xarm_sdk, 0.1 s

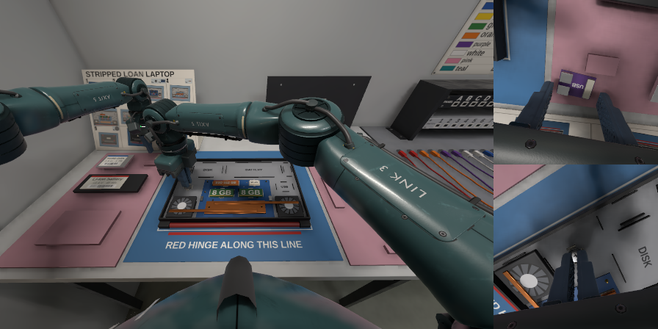R 461 165 36, 0 0 -100, 96 -29 0, 6. L 616 299 46, 0 0 -100, 12 99 0, 55. Base. Head -2 41. Camera 114 -3 403, 75 -3 -66, -4 -100 0
right.set_servo_cartesian([461.0, 165.4, 36.1, -179.9, 0.0, 73.0])
right.set_gripper_position(46)
left.set_servo_cartesian([615.9, 299.1, 46.2, -179.8, 0.0, 173.0])
left.set_gripper_position(421)
base.move(0.0, 0.0, 0.0)
head.move(-2.3, 41.2)

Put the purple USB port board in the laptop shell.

right.set_servo_cartesian([461.0, 165.4, 69.1, -180.0, -0.1, 73.0])
right.set_gripper_position(62)
left.set_servo_cartesian([617.9, 298.9, 34.2, -180.3, -0.1, 172.0])
base.move(-0.2, 0.0, 0.0)
